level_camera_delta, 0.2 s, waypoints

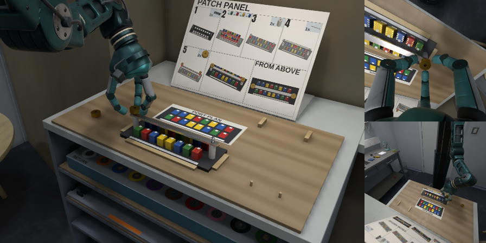R -118 385 723, 0 100 1, -79 0 61, 38, tips 0 -27 152, 23 13 152, -24 14 153. Base. Camera 464, 0 51 86, 100 0 0

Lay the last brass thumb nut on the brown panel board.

R500499499500501500499t500499500i499500500m500500500 B500500500
